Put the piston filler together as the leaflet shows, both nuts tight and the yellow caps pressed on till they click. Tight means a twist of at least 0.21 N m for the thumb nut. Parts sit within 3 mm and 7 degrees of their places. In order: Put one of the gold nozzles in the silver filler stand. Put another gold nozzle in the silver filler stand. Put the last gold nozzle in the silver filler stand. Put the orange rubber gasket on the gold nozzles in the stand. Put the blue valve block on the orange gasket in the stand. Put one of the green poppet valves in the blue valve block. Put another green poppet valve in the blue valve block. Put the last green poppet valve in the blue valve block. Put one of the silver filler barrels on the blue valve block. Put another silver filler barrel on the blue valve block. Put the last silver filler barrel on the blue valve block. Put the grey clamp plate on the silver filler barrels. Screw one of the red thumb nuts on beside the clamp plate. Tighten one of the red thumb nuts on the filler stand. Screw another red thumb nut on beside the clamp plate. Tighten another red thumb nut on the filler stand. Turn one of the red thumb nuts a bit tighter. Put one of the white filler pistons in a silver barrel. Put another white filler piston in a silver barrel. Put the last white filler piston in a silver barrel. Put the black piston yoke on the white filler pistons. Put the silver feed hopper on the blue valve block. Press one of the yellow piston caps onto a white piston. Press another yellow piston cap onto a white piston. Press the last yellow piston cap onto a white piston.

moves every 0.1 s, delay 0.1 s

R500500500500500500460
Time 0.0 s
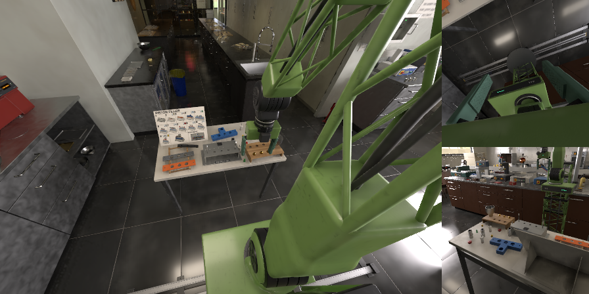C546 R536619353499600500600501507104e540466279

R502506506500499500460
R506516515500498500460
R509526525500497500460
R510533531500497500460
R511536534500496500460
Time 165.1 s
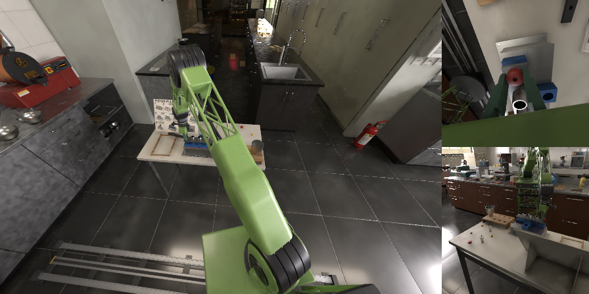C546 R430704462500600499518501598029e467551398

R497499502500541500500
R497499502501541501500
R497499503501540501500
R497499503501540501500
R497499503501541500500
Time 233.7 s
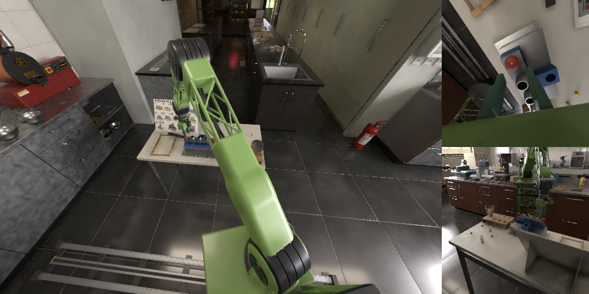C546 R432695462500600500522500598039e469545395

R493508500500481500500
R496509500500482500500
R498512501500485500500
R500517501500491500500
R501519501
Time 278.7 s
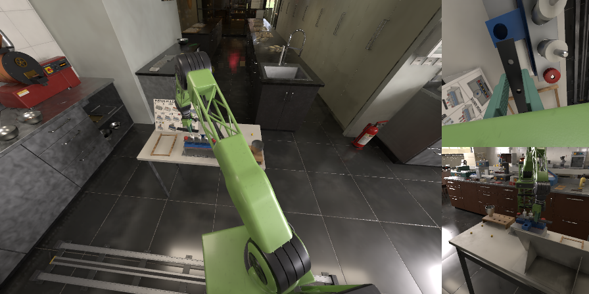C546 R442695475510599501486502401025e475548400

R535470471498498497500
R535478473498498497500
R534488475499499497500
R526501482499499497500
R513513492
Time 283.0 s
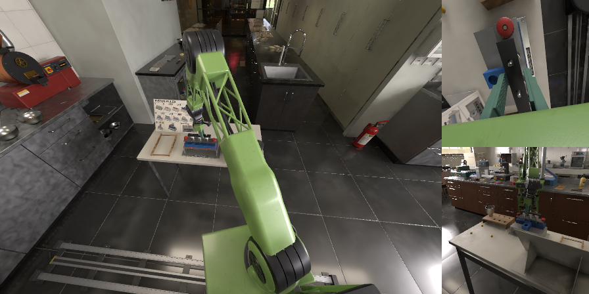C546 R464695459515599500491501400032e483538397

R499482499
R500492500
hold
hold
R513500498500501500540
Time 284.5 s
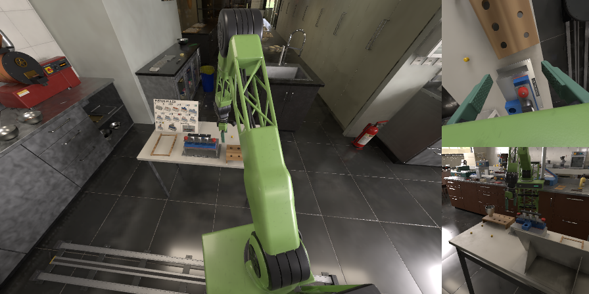C546 R511689453508600499480501402104e519525397

R550496495500504501500
R551498495501504502500
R553500495501503502500
R553498494500503501500
R551496493500504501500
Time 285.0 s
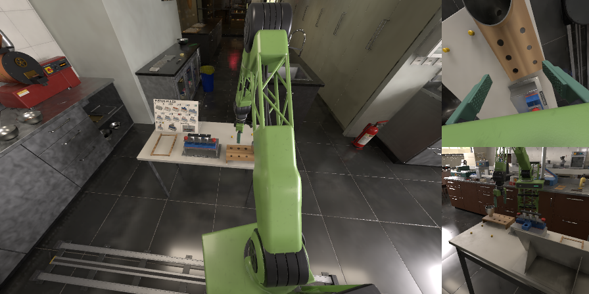C546 R539688451505600500473501404104e540522397

R550498493500504502500
R549503494501504502500
R543512495501504502500
R534519496500504501500
R519522498
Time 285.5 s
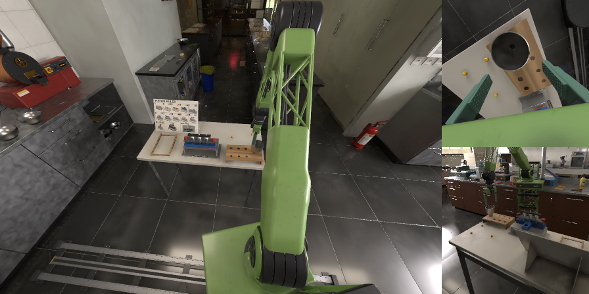C546 R564691448501600501466501406104e559524397

R506519500500501500500
R500510500
hold
hold
hold
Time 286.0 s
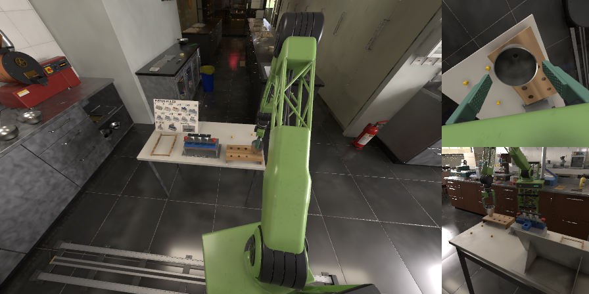C546 R568697447501600500464501407104e560528400

hold
R501505499
R502510498
R502515498
R501517498
R500518499
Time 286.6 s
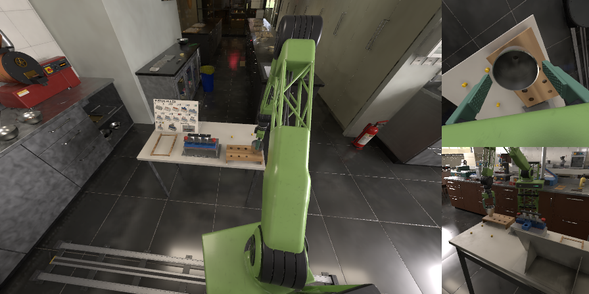C546 R568702447501600500464501407104e561532403

R500516501
R500509501
hold
hold
hold
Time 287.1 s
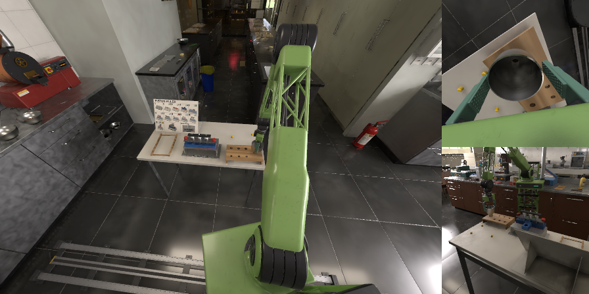C546 R568707447501600500464501407104e562535406

hold
R500500500500500500474
hold
hold
hold
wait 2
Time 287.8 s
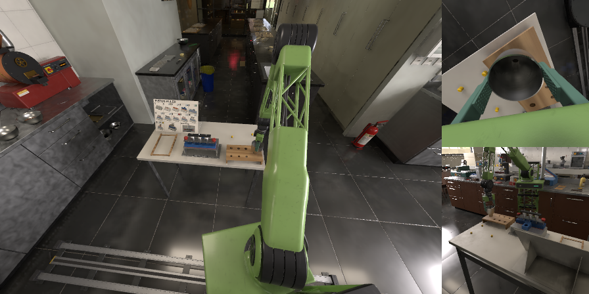C546 R568707447501600500464501407089e562535406

R500492499
R499478498
R490467501
R475465508
R461472513
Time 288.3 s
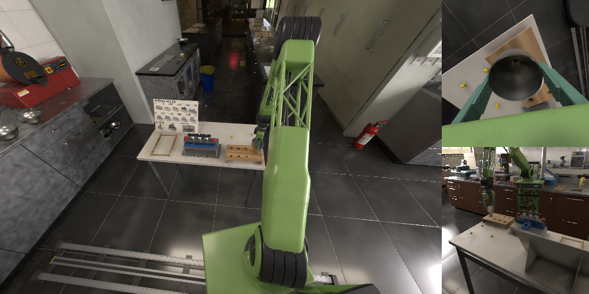C546 R565697447501600500464501407089e557527400

R454480515
R451485517
R449489517
R448491516
R449493515
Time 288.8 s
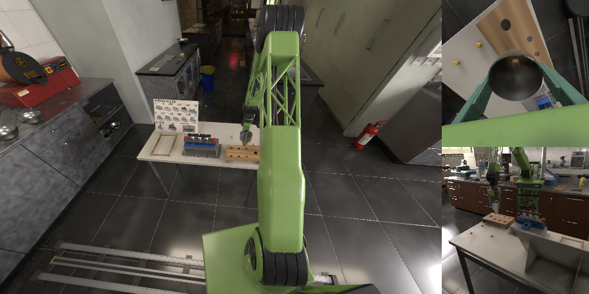C546 R539688456501600500464501407089e538524398

R449493515
R447492516
R445490516
R445489516
R447490516
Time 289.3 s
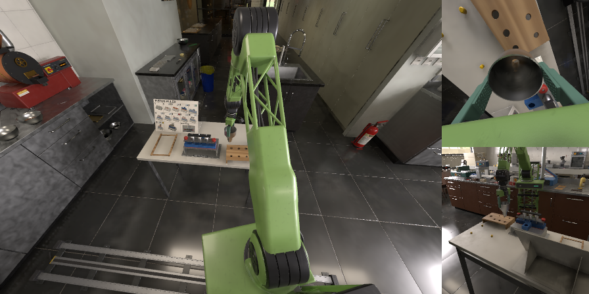C546 R510683464501600500464500407089e519526398

R448491517
R449493517
R449494516
R448494515
R448494514
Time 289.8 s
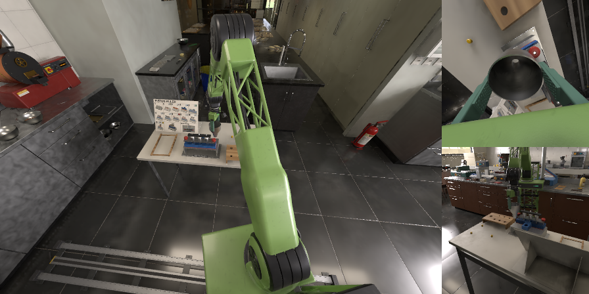C546 R482679473501600500464500407089e502531398

R451499513
R456508513
R468515510
R485519505
R498514502
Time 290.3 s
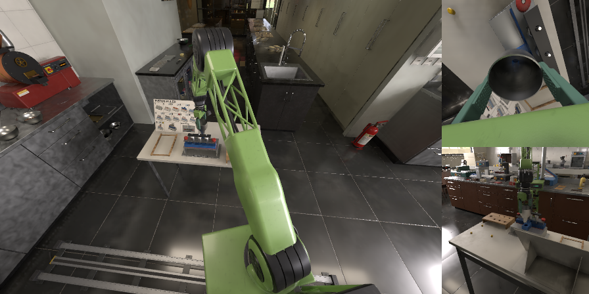C546 R459683479501600500464501407089e490540401

R501507500
hold
R500499500
hold
hold
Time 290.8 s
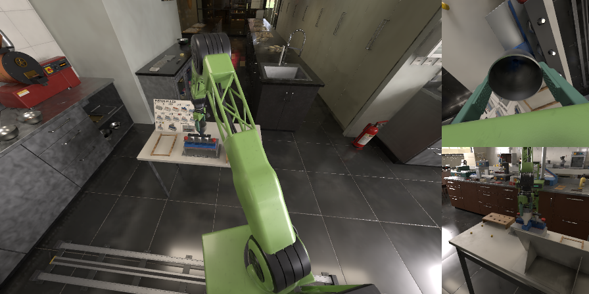C546 R459686479501600500464501407089e489541402

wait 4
R500500499
R500501499
R500502499
R501504499
R501505499
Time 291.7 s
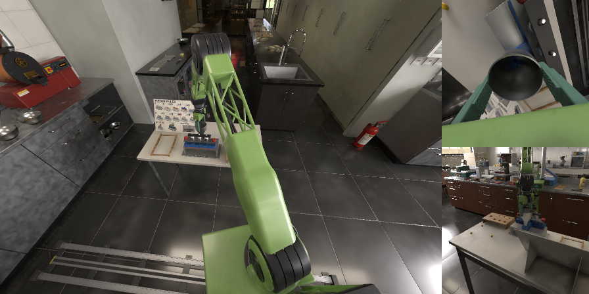C546 R459687479501600500464501407089e489542402

R500506500
R500506500
R501505500
R501505500
R501505500
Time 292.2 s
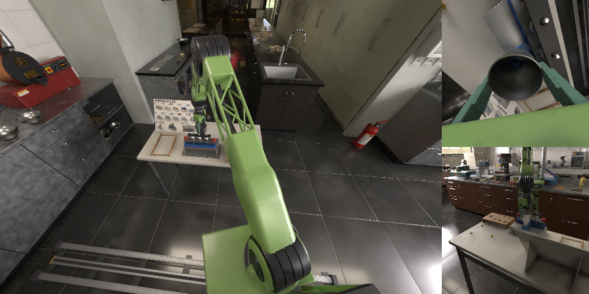C546 R459690479501600500464501407089e489544404

R500506500
R500505500
R501504500
hold
hold
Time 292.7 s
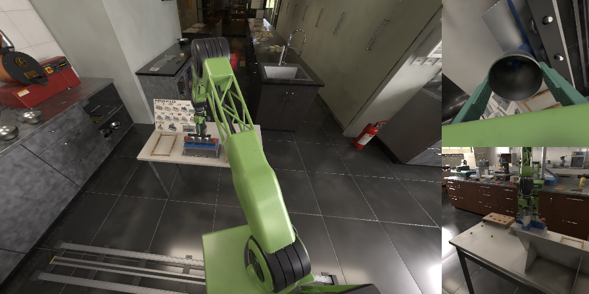C546 R459692479500600500464500407089e489545404

hold
R500500500500500500500
hold
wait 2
R500500500500500500514
R500500500500500500509
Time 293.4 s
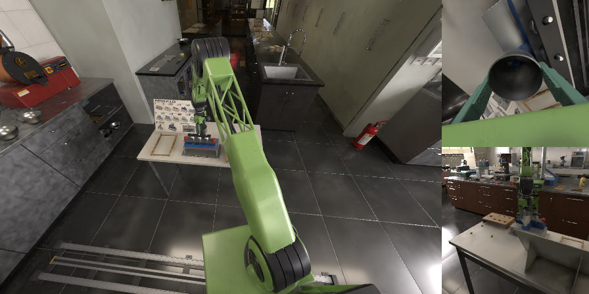C546 R459692479500600500464500407089e489545404

hold
hold
R500497500
R501484500
R502470500
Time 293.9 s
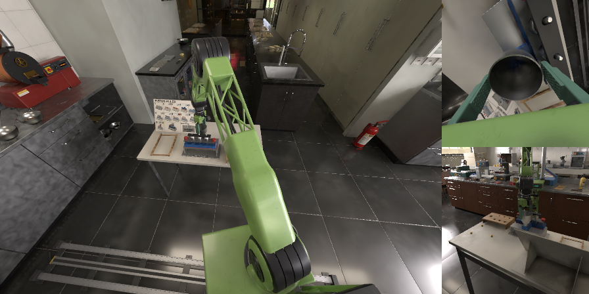C546 R460689479500600500464500407098e489543403

R508459502
R516461507
R530484513
R540508518
R544524519
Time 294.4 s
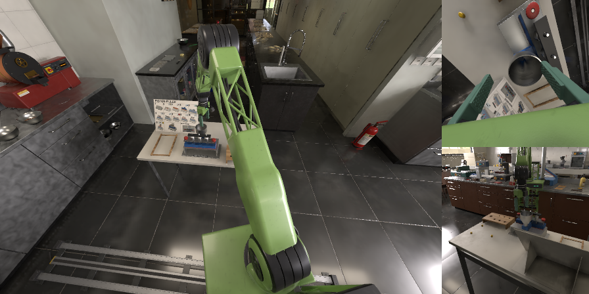C546 R472678484500600500464500407098e498537402

R543527517
R541529516
R540533517
R539532518
R540530519
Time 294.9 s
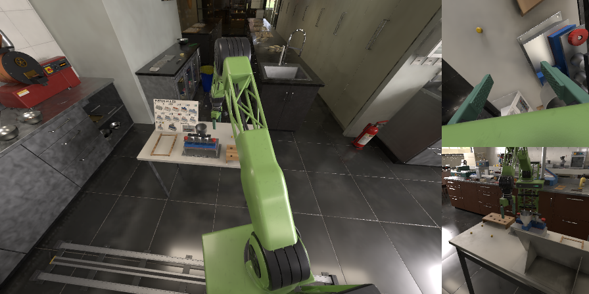C546 R494694493500600500464500407098e511549413

R541528520
R542528519
R541529517
R539531516
R533537514
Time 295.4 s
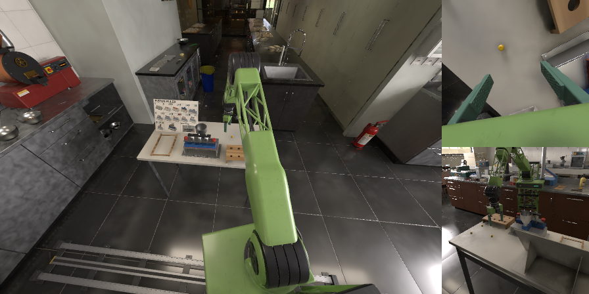C546 R516710504500600500464500407098e525564424

R526541511
R515543508
R506541504
R501532501
R500522501
